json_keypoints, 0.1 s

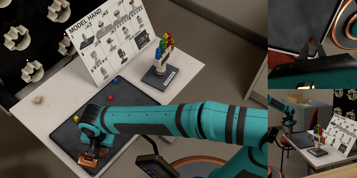R 480 46 55, 0 -1 -100, -96 -28 0, 28. Camera 155 405 1089, 26 -52 -81, -90 -44 -1
{"arm": {"points": [479.9, 46.5, 174.8, 503.1, 52.4, 54.8, 456.7, 39.0, 54.9]}}

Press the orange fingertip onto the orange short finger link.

{"arm": {"points": [480.7, 46.8, 168.8, 503.4, 53.4, 48.7, 457.2, 40.0, 48.9]}}
